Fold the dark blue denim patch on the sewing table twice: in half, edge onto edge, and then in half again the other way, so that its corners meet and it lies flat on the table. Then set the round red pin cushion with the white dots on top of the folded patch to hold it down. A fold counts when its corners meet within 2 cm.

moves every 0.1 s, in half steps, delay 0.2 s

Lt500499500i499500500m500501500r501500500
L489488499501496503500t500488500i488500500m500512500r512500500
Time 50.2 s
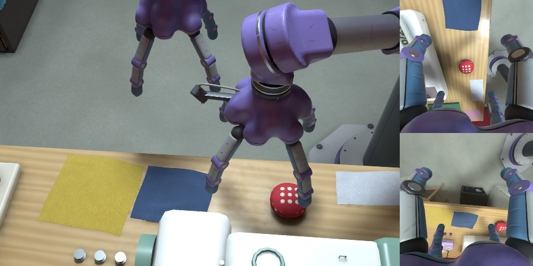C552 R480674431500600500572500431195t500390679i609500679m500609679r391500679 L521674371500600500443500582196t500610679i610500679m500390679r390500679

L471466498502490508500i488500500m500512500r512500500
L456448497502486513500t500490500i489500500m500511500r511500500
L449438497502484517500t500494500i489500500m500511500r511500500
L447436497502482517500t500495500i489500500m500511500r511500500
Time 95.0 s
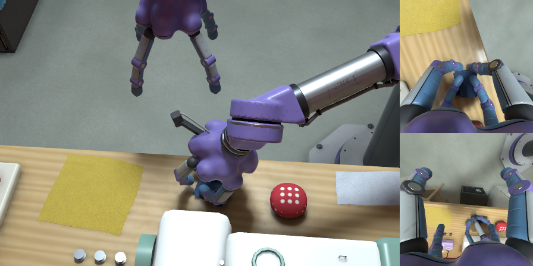C552 R480674431500600500572500431195t500390679i609500679m500609679r391500679 L493710382464592517471472592029t500525679i524500679m500476679r476500679

hold
hold
L500496500m499498501r498499501
L500486500t500506500i506500500m499492501r492499501
L500474500t500518500i518500500m499478501r478499500
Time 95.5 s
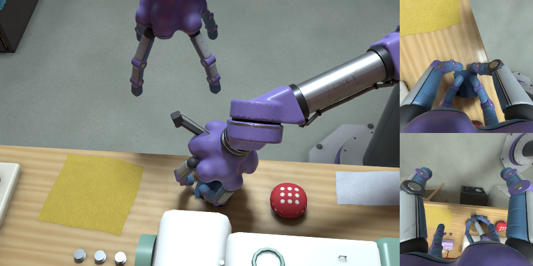C552 R481673431500600500572500431195t500390679i609500679m500609679r391500679 L493710382464592517471472592029t500525679i524500679m500476678r476501678

L500466500t500525500i529500500m500471500r471500500
L505460498t500528500i530500500m500472500r472500500
L516460495
L525462487i510500500
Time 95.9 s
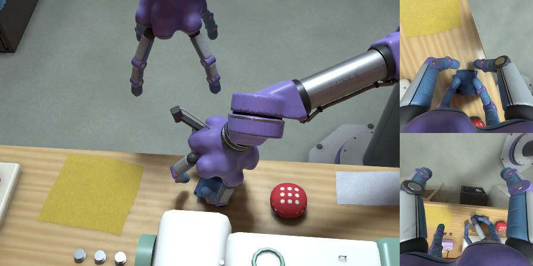C552 R480674431500600500572500431195t500390679i609500679m500609679r391500679 L493707381464592517471472592053t500536679i534500679m500463679r464500679

L531470480
L522482485
hold
hold
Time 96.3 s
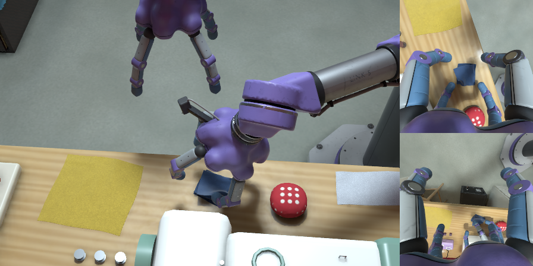C552 R480674431500600500572500431195t500390679i609500679m500609679r391500679 L498698379464592516471472592099t500559679i559500679m500441679r441500679

hold
hold
hold
hold
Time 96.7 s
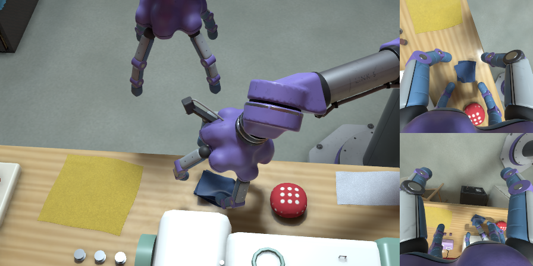C552 R480674431500600500572500431195t500390679i609500679m500609679r391500679 L499697378464592517471472592099t500559679i559500679m500440679r441500679

L529480493498500495500
L560464482499500490500
L586466476496498486500
L598482474495498484500
L606498473494498481500
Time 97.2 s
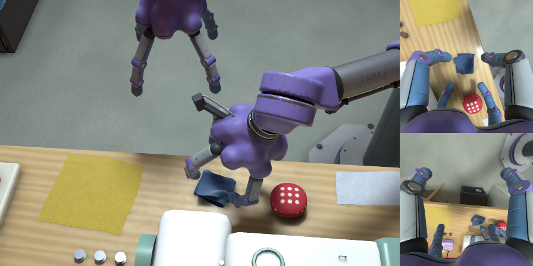C552 R481673431500600500572500431195t500390679i609500679m500609679r391500679 L507692376468593515470474592100t500559679i559500679m500440679r441500679

L605510470493498480500
L593526475492498482500
L575536479492498485500
L545528488
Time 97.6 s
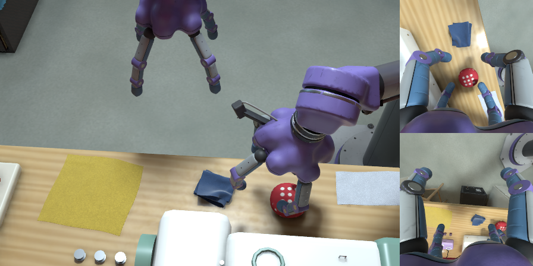C552 R480674431500600500572500431195t500390679i609500679m500609679r391500679 L528692370478597510466483592100t500559679i559500679m500440679r441500679

L516512495498500495500
hold
hold
hold
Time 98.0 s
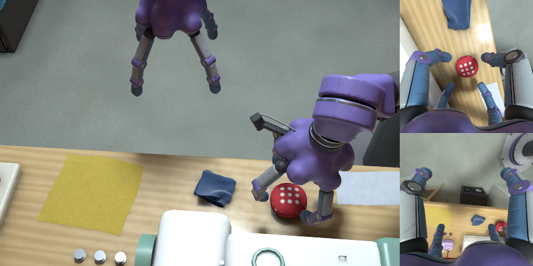C552 R480673431500600500572500431195t500390679i609500679m500609679r391500679 L536696368483598507464488593100t500559679i559500679m500440679r441500679

L504522500
L506544501
L509552500
L503542499t500494500i494500500m500506500r506500500
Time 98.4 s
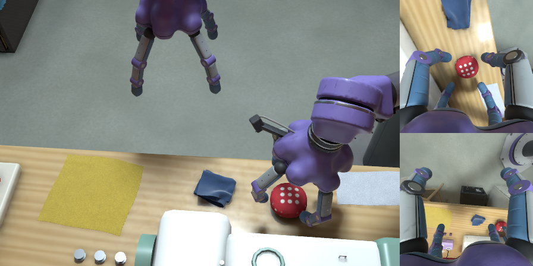C552 R481674431500600500572500431195t500390679i609500679m500609679r391500679 L537699368484598507464488593100t500559679i559500679m500440679r441500679

L502538501t500488500i488500500m500512500r512500500
L502536501t500488500i488500500m500512500r512500500
L500522500t500488500i488500500m500513500r513500500
Lt500488500i488500500m500513500r513500500
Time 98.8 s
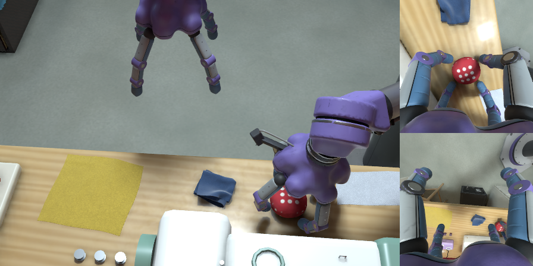C552 R480674431500600500572500431195t500390679i609500679m500609679r391500679 L538709368484598507464488593084t500551679i552500679m500448679r448500679

L500500500t500488500i487500500m500512500r512500500
Lt500496498i494500498m500506498r505500498
Lt500492497i488500496m500512496r511500496
Lt500488496i484501494m500516494r516500494
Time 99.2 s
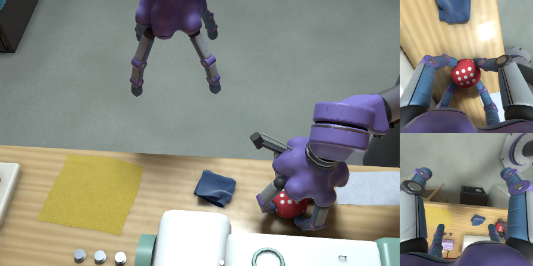C552 R481674431500600500572500431195t500390679i609500679m500609679r391500679 L538710368484598507464488593061t500540680i542500680m500459680r460500680

Lr515500495
Lt500491497
L500498500
L500486500i489500496
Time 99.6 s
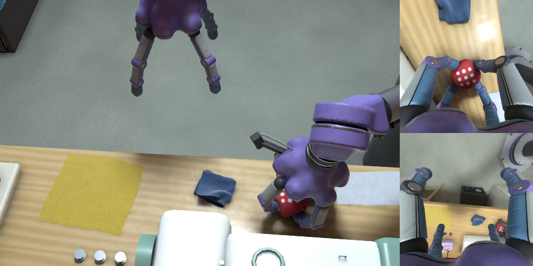C552 R481674431500600500572500431195t500390679i609500679m500609679r391500679 L538710368484598507464488593050t500535678i536500678m499466678r466500677

L497472501
L478462504502500501500
L456458506504498505500
L436462509505500507500
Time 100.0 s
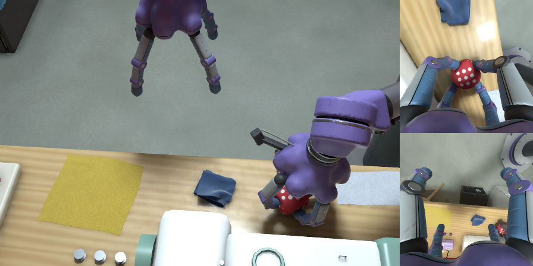C552 R481673431500600500572500431195t500390679i609500679m500609679r391500679 L537707368484598507464488593048t500534678i535499678m499467677r467500677

L424466511505500507500m501509497
L415472513505500507500
L413478514504500509500
L414488512501500510500t500493498
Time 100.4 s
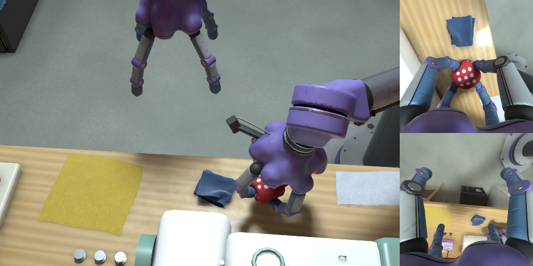C552 R481673431500600500572500431195t500390679i609500679m500609679r391500679 L523699370480597510465483592047t500534678i535499678m499467677r468500677

L414494512501500510500
L423506513500500509500i489501496
L435516510500500509500m500509497r509500497
L462516507r508500497
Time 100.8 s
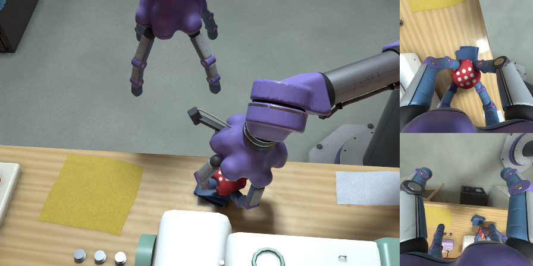C552 R480674431500600500572500431195t500390679i609500679m500609679r391500679 L505697373475596513466479592046t500533678i535499678m500468677r468500677

L486506501i491500497m500508498r508500498
L498502499t500495498i492500497m500507498r506500498
Lm501506498
Lt500496499i494501498m501505498r505500499
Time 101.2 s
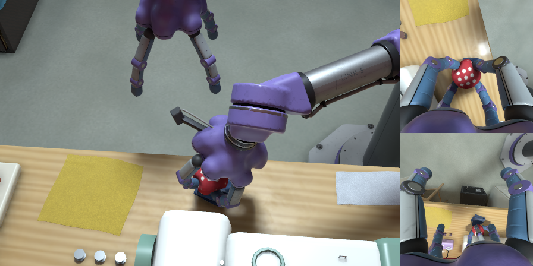C552 R481674431500600500572500431195t500390679i609500679m500609679r391500679 L498699374472595513466478592046t500533678i534500678m499468678r468500677

L500504500t500497499i495501498m501503498r503500499
L500514500t500498499i496501499m500503499r503500499
L500524500i496500499m500503499r502500499
L500526500t500497499
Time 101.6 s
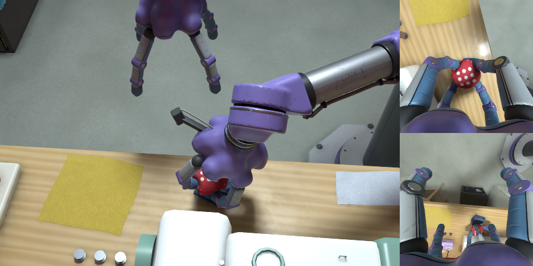C552 R480673431500600500572500431195t500390679i609500679m500609679r391500679 L498700374471595512466478592049t500534679i536500679m500466678r466500678

L499522502t500495499i493500498m500505499r505500499
L498518504t500495498m500507498r507500498
L498514508r507500498
L497510510t500496498i494501498m501506498r505500498
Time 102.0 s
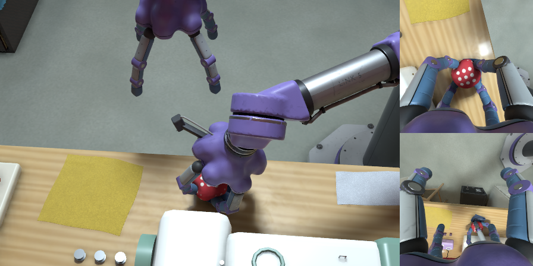C552 R480674431500600500572500431195t500390679i609500679m500609679r391500679 L498705375472595513466478592052t500535679i537499679m499464679r465500679

L497508510t500497499i495501498m501504498r504500499
L496506507m501503499r503500499
L497506505
L500508504
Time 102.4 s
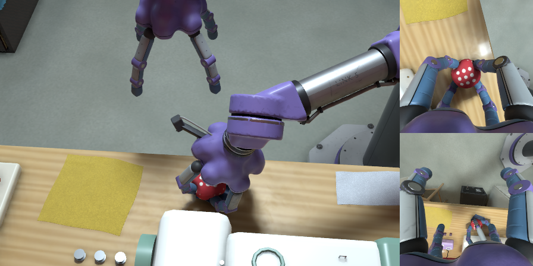C552 R480674431500600500572500431195t500390679i609500679m500609679r391500679 L497707376471595513466478592052t500536679i537500680m500464679r465500679

L499508502
L499506502i495500499
L500504500
Lt500497499
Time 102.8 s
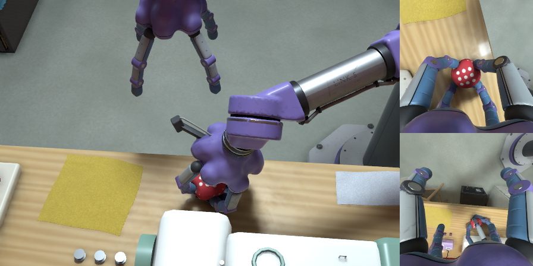C552 R481674431500600500572500431195t500390679i609500679m500609679r391500679 L497708377471595512466478592053t500536679i538500680m500463680r464500679

Lr503500499
Li495501498m500504499
hold
Lt500497499m500503499r503500499
L500498500t500502500i500500499m500499499r498500500
L500496500t500512500i509500499m500489499r488500500
L500494500t500518499i516500499m500483499r482500499
L500492500t500516499i516500499m500483499r482500499
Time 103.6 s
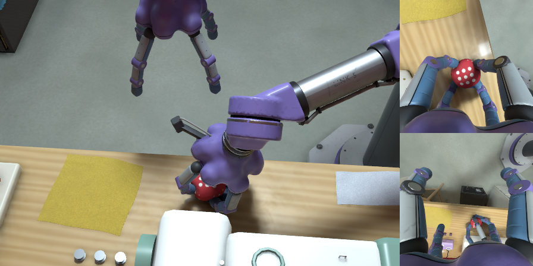C552 R480674431500600500572500431195t500390679i609500679m500609679r391500679 L497709377471595512466478592056t500537680i540500680m500462680r463500680

L498492499i511500499r489500499
L500492500m500495500r495500500
L500490500i501500500m500499500
L500488500
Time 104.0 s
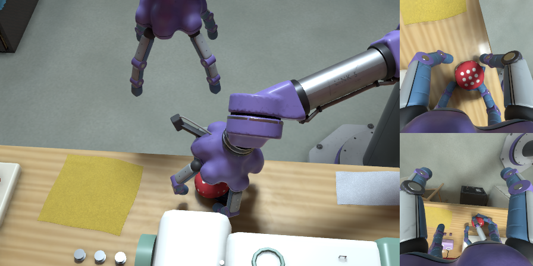C552 R481674431500600500572500431195t500390679i609500679m500609679r391500679 L497707377471595512466478592093t500556679i556500679m500444679r445500679

L500486500
L502480501
L504466500
L507452499
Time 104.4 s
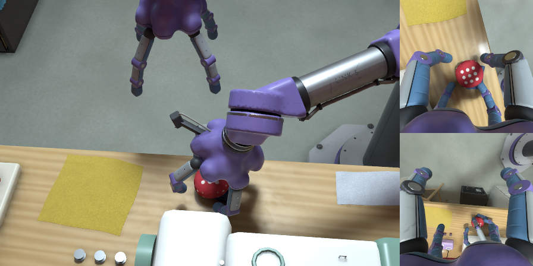C552 R480674431500600500572500431195t500390679i609500679m500609679r391500679 L497705377471595512466478592095t500557679i557500679m500443679r443500679

L518444496
L530440496
L542438493
L549434493
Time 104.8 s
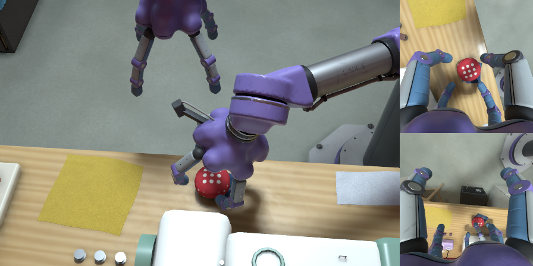C552 R480674431500600500572500431195t500390679i609500679m500609679r391500679 L499695377471595512466478592095t500557679i557500679m500443679r443500679

L558432490
L560436489
L541460492
L515484497
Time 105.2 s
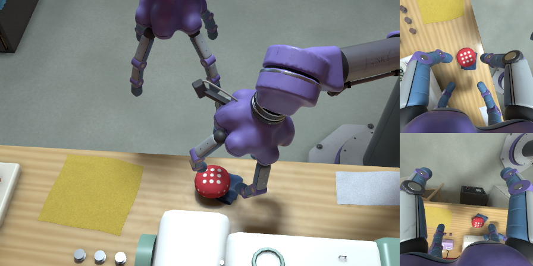C552 R480674431500600500572500431195t500390679i609500679m500609679r391500679 L509682375470595512467478592095t500557679i557500679m500443679r443500679

hold
hold
hold
R492508498500484500500
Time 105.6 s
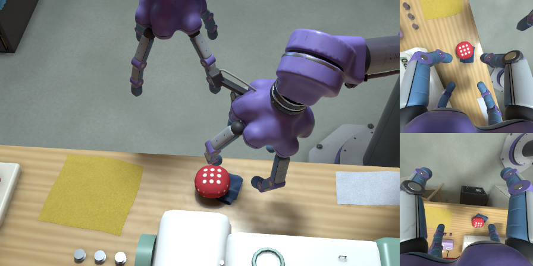C552 R480674431500600500572500431195t500390679i609500679m500609679r391500679 L514676374471595512467478592095t500557679i557500679m500443679r443500679

R482516495502466501500
R476524494502454501500
R473526490500448500500
R473528487497442501500
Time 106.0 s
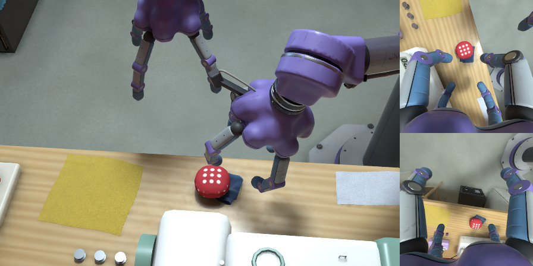C552 R479675430500600501580500440195t500390679i609500679m500609679r391500679 L514676374471595512466478592095t500557679i557500679m500443679r443500679

R470530484496438503500
R470534484495436504500
R469534481494434503500
R470534479491434504500
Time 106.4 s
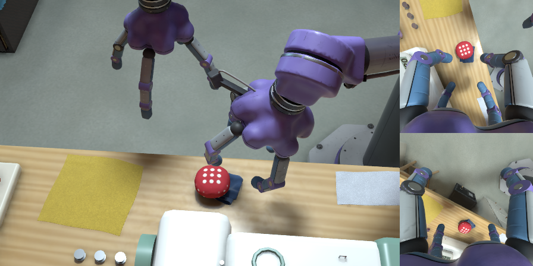C552 R473681428500600500597500477195t500390679i609500679m500609679r391500679 L514676374471595512466478592095t500557679i557500679m500443679r443500679

R471532478490436506500
R476530478489440508500
R477528479487444507500
R479526480487448507500
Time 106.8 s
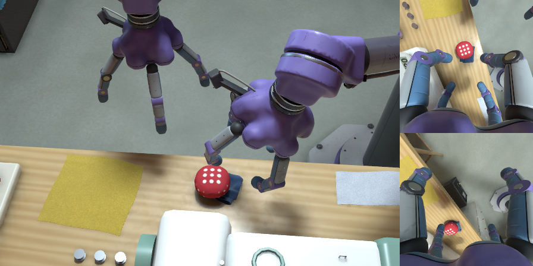C552 R467688423499600495597502525195t500390679i609500679m500609679r391500679 L514676374471595512466478592095t500557679i557500679m500443679r443500679

R480524482489454508500
R484520484489462508500
R489516487492470507500
R493510492495482504500
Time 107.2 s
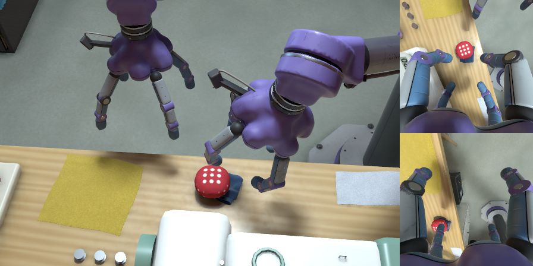C552 R463694419499599487580508559195t500390679i609500679m500609679r391500679 L514676374471595512466478592095t500557679i557500679m500443679r443500679

L501500498
hold
hold
hold
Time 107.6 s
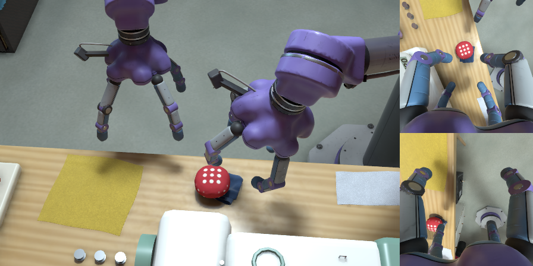C552 R461696417498599484570513570195t500390679i609500679m500609679r391500679 L514676374471595512466478592095t500557679i557500679m500443679r443500679

hold
hold
hold
hold
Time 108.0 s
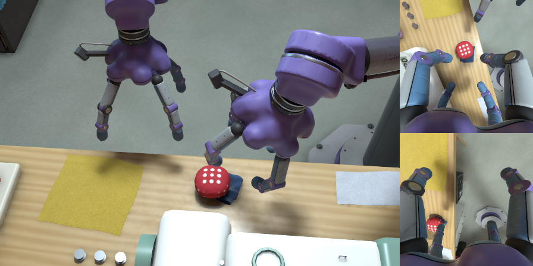C552 R462696417498599484571513570195t500390679i609500679m500609679r391500679 L514676374471595512467478592095t500557679i557500679m500443679r443500679

hold
hold
hold
hold
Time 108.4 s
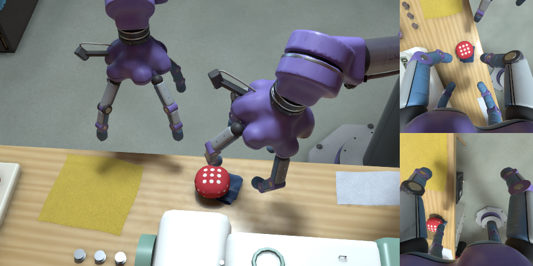C552 R462696417498599484571513570195t500390679i609500679m500609679r391500679 L514676374471595512466478592095t500557679i557500679m500443679r443500679

hold
hold
hold
hold
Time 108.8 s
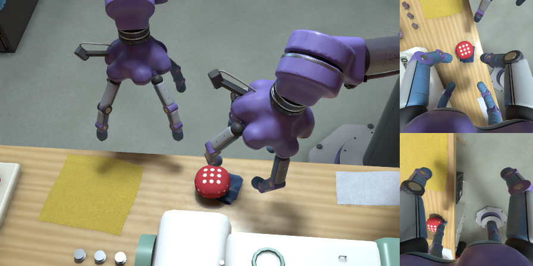C552 R462696417498599484571513570195t500390679i609500679m500609679r391500679 L514676374471595512466478592095t500557679i557500679m500443679r443500679

done
